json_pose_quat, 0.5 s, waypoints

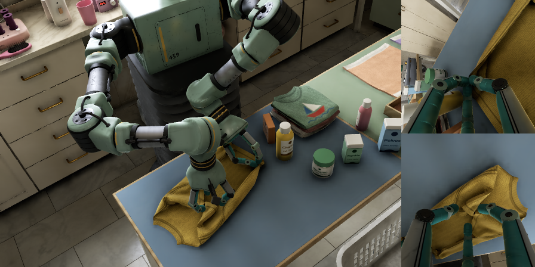R 570 -164 876, 0 0 -100, -66 -75 0, 42, tips 0 -29 147, 25 15 146, -25 14 147. L 513 11 867, 74 28 -62, 2 -92 -39, 0, tips 0 10 144, 5 -3 141, -5 -5 142. Base. Camera 1143 -354 1704, -68 23 -70, 43 89 -12
{"right": {"position": [0.570, -0.164, 0.876], "rotation": [0.002, 0.936, -0.351, 0.000], "gripper": 0.042, "thumb": [0.000, -0.029, 0.147], "index": [0.025, 0.015, 0.146], "middle": [-0.025, 0.014, 0.147]}, "left": {"position": [0.513, 0.011, 0.867], "rotation": [0.188, -0.896, 0.072, -0.396], "gripper": 0.000, "thumb": [0.000, 0.010, 0.144], "index": [0.005, -0.003, 0.141], "middle": [-0.005, -0.005, 0.142]}, "base": [0.000, 0.000, 0.000]}

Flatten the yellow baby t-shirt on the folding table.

{"right": {"position": [0.574, -0.162, 0.841], "rotation": [0.001, 0.936, -0.351, 0.000], "index": [0.025, 0.016, 0.146]}, "left": {"position": [0.513, 0.010, 0.867], "gripper": 0.031, "thumb": [0.000, -0.016, 0.125], "index": [-0.024, 0.013, 0.115], "middle": [0.023, 0.014, 0.114]}}
